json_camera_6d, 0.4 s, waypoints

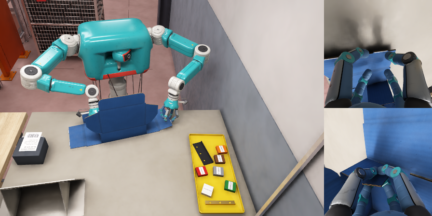R -333 119 1313, 15 97 19, 47 -24 85, 0, tips 0 -6 123, 7 0 122, 0 8 123, -7 0 122. L 34 59 1409, -20 88 43, 89 35 -29, 40, tips 0 26 123, 31 0 124, 0 -27 123, -27 0 123. Base. Camera 1061, 7 -71 -70
{"right": {"position": [-0.333, 0.119, 1.313], "rotation": [-0.870, 0.034, 0.492, 0.470, -0.242, 0.849], "gripper": 0.000, "thumb": [0.000, -0.006, 0.123], "index": [0.007, 0.000, 0.122], "middle": [0.000, 0.008, 0.123], "ring": [-0.007, 0.000, 0.122]}, "left": {"position": [0.034, 0.059, 1.409], "rotation": [0.399, -0.323, 0.858, 0.894, 0.345, -0.286], "gripper": 0.040, "thumb": [0.000, 0.026, 0.123], "index": [0.031, 0.000, 0.124], "middle": [0.000, -0.027, 0.123], "ring": [-0.027, 0.000, 0.123]}, "base": [0.000, 0.000, 0.000]}

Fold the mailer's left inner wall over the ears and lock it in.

{"right": {"position": [-0.334, 0.130, 1.325], "rotation": [-0.873, 0.015, 0.488, 0.467, -0.266, 0.843], "gripper": 0.000, "thumb": [0.000, 0.020, 0.102], "index": [-0.026, 0.000, 0.092], "middle": [0.000, -0.028, 0.091], "ring": [0.026, 0.000, 0.092]}, "left": {"position": [0.026, 0.058, 1.401], "rotation": [0.392, -0.315, 0.864, 0.894, 0.354, -0.276], "gripper": 0.040, "thumb": [0.000, 0.026, 0.122], "index": [0.012, 0.000, 0.117], "middle": [0.000, -0.026, 0.123], "ring": [-0.027, 0.000, 0.123]}, "base": [0.000, 0.000, 0.000]}
